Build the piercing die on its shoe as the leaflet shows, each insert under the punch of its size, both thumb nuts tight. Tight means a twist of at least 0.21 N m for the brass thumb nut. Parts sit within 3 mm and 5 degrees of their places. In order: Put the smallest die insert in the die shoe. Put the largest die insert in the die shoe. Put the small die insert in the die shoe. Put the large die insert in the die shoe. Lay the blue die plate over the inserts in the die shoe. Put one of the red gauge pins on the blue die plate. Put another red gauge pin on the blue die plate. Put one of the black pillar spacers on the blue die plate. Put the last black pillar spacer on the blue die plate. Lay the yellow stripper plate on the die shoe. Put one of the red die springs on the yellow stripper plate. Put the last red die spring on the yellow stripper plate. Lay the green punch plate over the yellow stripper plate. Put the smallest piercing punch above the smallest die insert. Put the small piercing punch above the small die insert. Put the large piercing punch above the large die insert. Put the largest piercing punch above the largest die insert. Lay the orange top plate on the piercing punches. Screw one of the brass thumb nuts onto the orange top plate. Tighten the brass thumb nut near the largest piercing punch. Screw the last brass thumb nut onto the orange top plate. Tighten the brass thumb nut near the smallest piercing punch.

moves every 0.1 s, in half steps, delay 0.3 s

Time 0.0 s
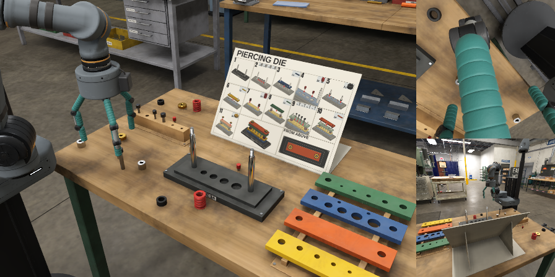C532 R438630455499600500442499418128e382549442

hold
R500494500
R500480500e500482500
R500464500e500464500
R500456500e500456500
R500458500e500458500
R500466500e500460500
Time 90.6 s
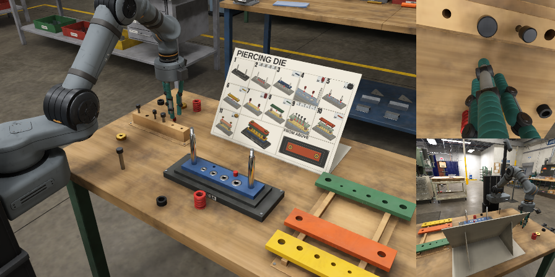C532 R468664552500600500404500470023e442559508

hold
hold
R500498500500500500484
hold
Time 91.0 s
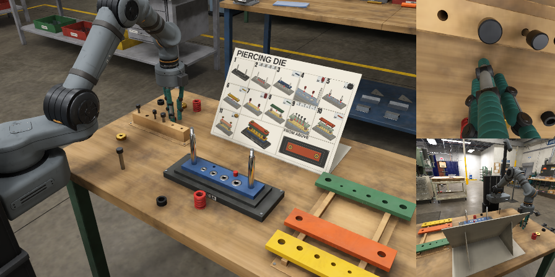C532 R468668552500600500405500470023e443561510

R500500500
hold
hold
hold
hold
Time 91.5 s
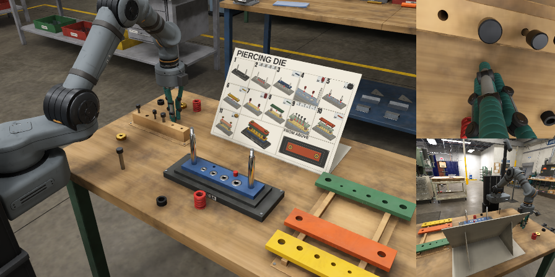C532 R468668552500600500405500470013e443561510

hold
R501488498
R503474493
R511462472
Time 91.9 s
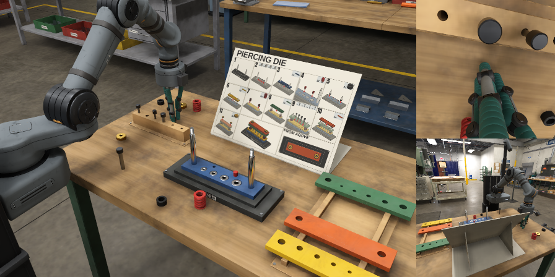C532 R468668552500600500405500470012e443561510

R522458446
R534456423
R539456410
R539458406500498500500
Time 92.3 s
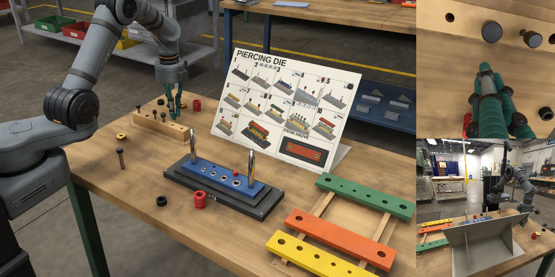C532 R469663550500600500405500470012e443558506

R540462404e511476422
R540468402497498501500e513482425
R543474401
R543484401
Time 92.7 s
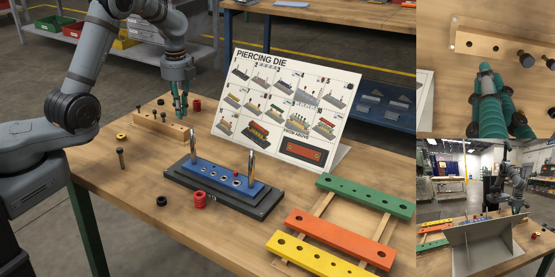C532 R477653532500600502405501470012e444550491

R542494398498498499500
R542504398
R544512399
R543518401
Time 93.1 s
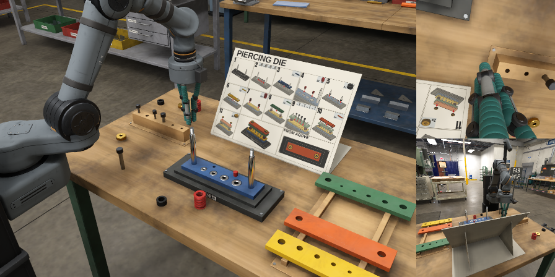C532 R486648510500600501405500469012e447546475

R543524401498498499500
R538524408
R534520419
R524514443
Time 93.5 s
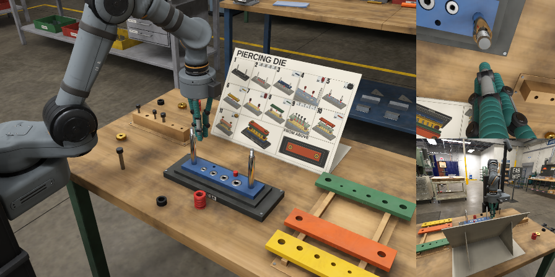C532 R494650488500600501405500468012e450546463

R517510464
R509504484
R502500496
hold
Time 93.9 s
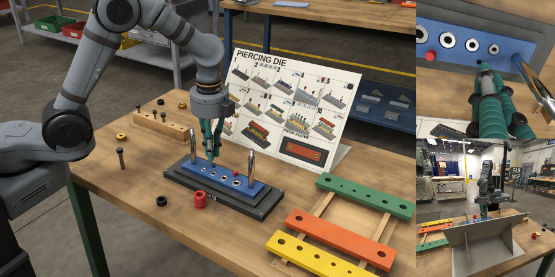C532 R501654471500600501406500467012e455548454

hold
hold
hold
R500502500
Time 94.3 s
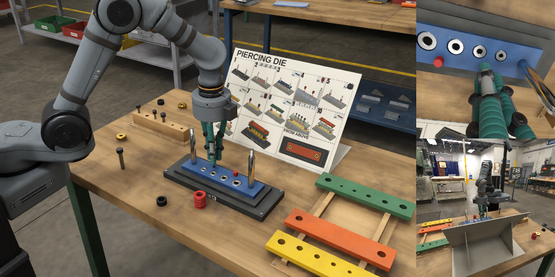C532 R502655469500600500406500467012e456548453

R499506502
R497508501
R500510500
R500510500
R500510500
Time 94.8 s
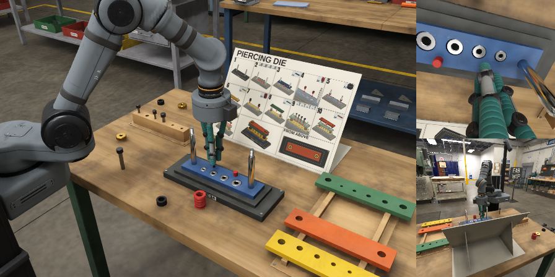C532 R502656469500600500406500467012e456548453

R500512500
R500512500
R500510500
R500510500
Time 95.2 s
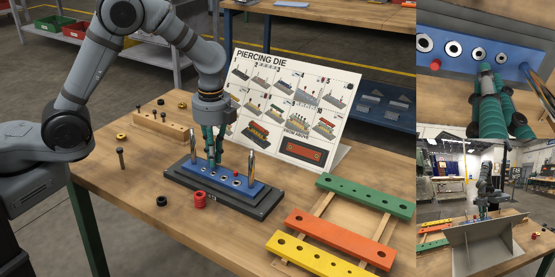C532 R502658469500600500406500467012e457549454

R500508500
R500500500
hold
hold
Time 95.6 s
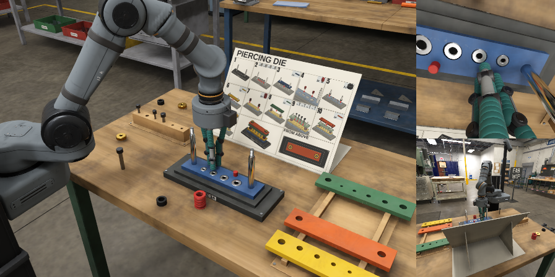C532 R502660469500600500406500467012e458549454

hold
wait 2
R500500500500500500514
R500500500500500500508
hold
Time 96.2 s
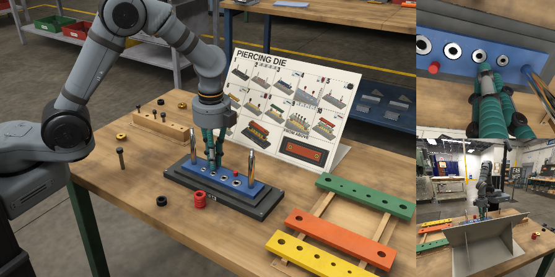C532 R502660469500600500406500467012e458549454

hold
hold
hold
R500488500
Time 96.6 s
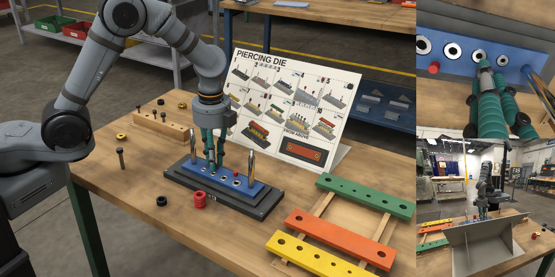C532 R502660469500600500406500467020e458549454

R499474502
R500466515
R501470533500500500518
R503488562
R503504588
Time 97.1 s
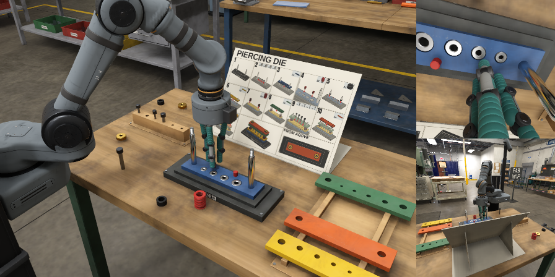C532 R502656470500600500406500467020e457548454

R492510603
R480510606
R467506605
R460502602
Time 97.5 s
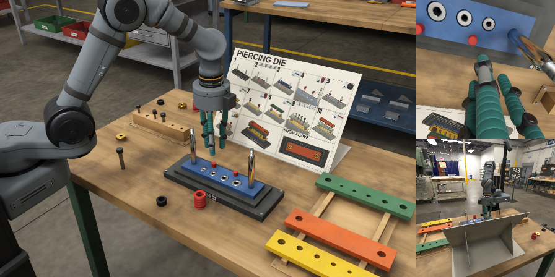C532 R503654484500600500406500467038e457549461

R454502600
R450500600
R448500600502500501500
R447500597
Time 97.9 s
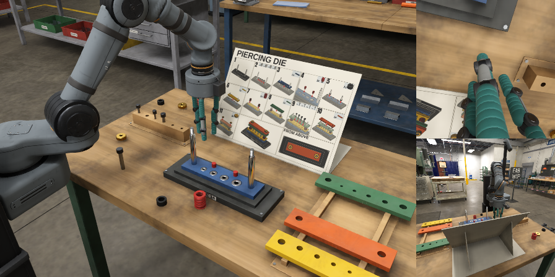C532 R495655507500600500406500467038e455551476

R447500597
R449500598
R449500598e477520560
R448500595500502500500e477524560
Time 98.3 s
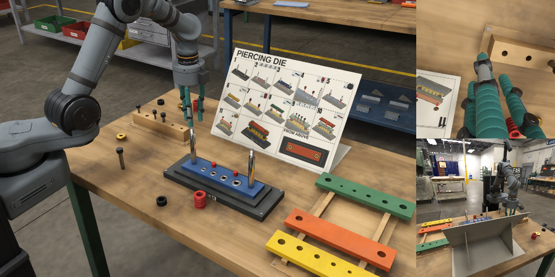C532 R484655528500600500406500467038e450552489

R448500595
R449500598502500501500
R448500600
R449500598
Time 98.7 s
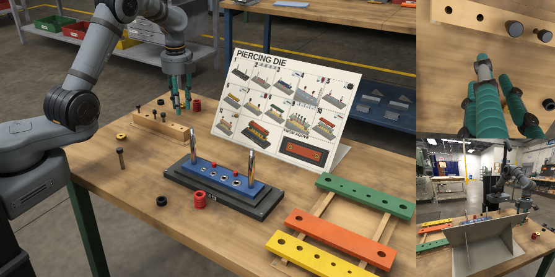C532 R473655549500600499405500468038e445556503

R450500596
R450500596
R452500590
R456500579
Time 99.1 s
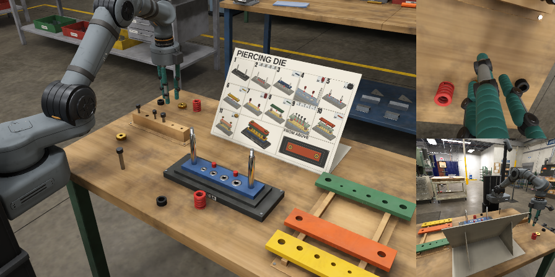C532 R462655571500600499405499468038e438563519

R470500557
R483500536
R495500517
hold
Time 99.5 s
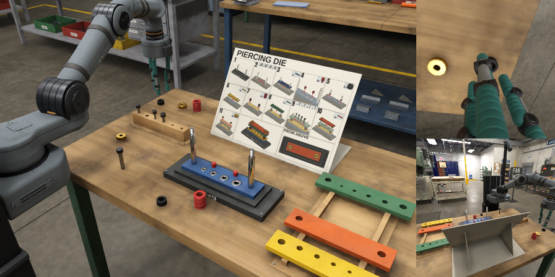C532 R452655589500600499405499468038e431574534

hold
hold
R501508498500502500500
R501520498
